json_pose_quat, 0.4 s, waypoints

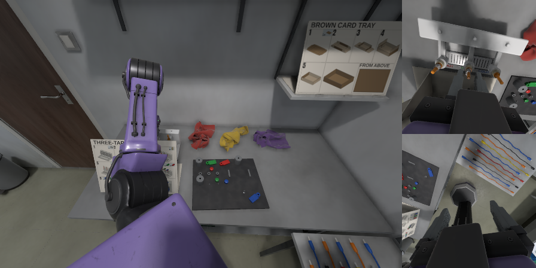R 392 -160 493, 0 0 -100, 0 -100 0, 94. L 240 717 174, 0 0 -100, 77 -64 0, 28. Base. Head 53 45. Camera 99 66 782, 42 56 -71, 80 -60 0
{"right": {"position": [0.392, -0.160, 0.493], "rotation": [0.000, 1.000, 0.001, 0.000], "gripper": 0.094}, "left": {"position": [0.240, 0.717, 0.174], "rotation": [0.000, 0.904, 0.427, 0.002], "gripper": 0.028}, "base": [0.000, 0.000, 0.000], "head": [0.928, 0.791]}

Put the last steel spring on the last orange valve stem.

{"right": {"position": [0.392, -0.161, 0.492], "rotation": [-0.001, 1.000, 0.001, 0.001]}, "left": {"position": [0.304, 0.751, 0.236], "rotation": [0.001, 0.947, 0.322, 0.001], "gripper": 0.032}}
